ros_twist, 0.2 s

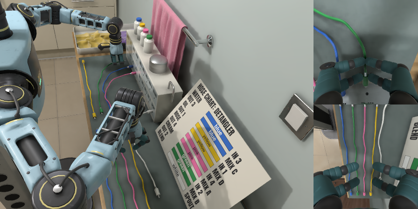R 363 -261 907, 0 0 -100, 100 0 0, 24, tips 19 -20 109, 19 20 109, -19 20 109, -19 -20 109. L 467 344 820, 4 0 -100, 5 100 0, 0, tips 19 6 110, 19 -8 110, -19 -13 109, -19 12 109. Base. Camera 224 -723 1590, 31 65 -69, 93 -34 10

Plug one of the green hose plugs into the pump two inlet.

right_twist: {linear: {x: 0.000, y: 0.000, z: 0.000}, angular: {x: 0.00, y: 0.00, z: 0.00}}
right_gripper: {position: 0.024}
right_thumb: {thumb_x: 0.000, thumb_y: 0.000, thumb_z: 0.000}
right_index: {index_x: 0.000, index_y: 0.000, index_z: 0.000}
right_middle: {middle_x: 0.000, middle_y: 0.000, middle_z: 0.000}
right_ring: {ring_x: 0.000, ring_y: 0.000, ring_z: 0.000}
left_twist: {linear: {x: 0.038, y: 0.002, z: 0.001}, angular: {x: 0.00, y: 0.00, z: 0.00}}
left_gripper: {position: 0.000}
left_thumb: {thumb_x: 0.000, thumb_y: 0.000, thumb_z: 0.000}
left_index: {index_x: 0.000, index_y: 0.000, index_z: 0.000}
left_middle: {middle_x: 0.000, middle_y: 0.000, middle_z: 0.000}
left_ring: {ring_x: 0.000, ring_y: 0.000, ring_z: 0.000}
cmd_vel: {linear: {x: 0.000, y: 0.000}, angular: {z: 0.00}}
